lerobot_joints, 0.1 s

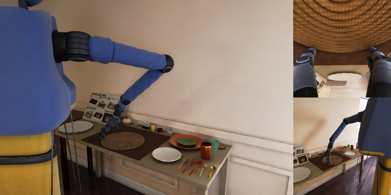R joints 76 59 -123 110 -20 -14 -13, 641 -280 29, 28 38 -88, -77 64 4, 152, tips 0 -92 177, 15 91 178, -15 90 178. Torso joints 867. Base. Camera -981 -546 676, 98 -3 -21, -3 -100 0
{"j1.pos": 76.3, "j2.pos": 59.1, "j3.pos": -123.0, "j4.pos": 109.8, "j5.pos": -19.9, "j6.pos": -14.2, "j7.pos": -13.3, "grip.pos": 100, "thumb_x.pos": 0.0, "thumb_y.pos": -92.0, "thumb_z.pos": 176.7, "index_x.pos": 15.2, "index_y.pos": 90.9, "index_z.pos": 178.1, "middle_x.pos": -15.2, "middle_y.pos": 90.2, "middle_z.pos": 178.2, "t1.pos": 867.0, "forward.pos": 0.0, "left.pos": 0.0, "turn_left.pos": 0.0}

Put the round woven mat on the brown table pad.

{"j1.pos": 77.0, "j2.pos": 59.0, "j3.pos": -122.9, "j4.pos": 110.2, "j5.pos": -20.7, "j6.pos": -14.2, "j7.pos": -12.5, "grip.pos": 93, "thumb_x.pos": 0.0, "thumb_y.pos": -81.5, "thumb_z.pos": 176.7, "index_x.pos": 15.2, "index_y.pos": 80.3, "index_z.pos": 178.1, "middle_x.pos": -15.2, "middle_y.pos": 80.2, "middle_z.pos": 178.2, "t1.pos": 867.5, "forward.pos": 0.0, "left.pos": 0.0, "turn_left.pos": 0.0}
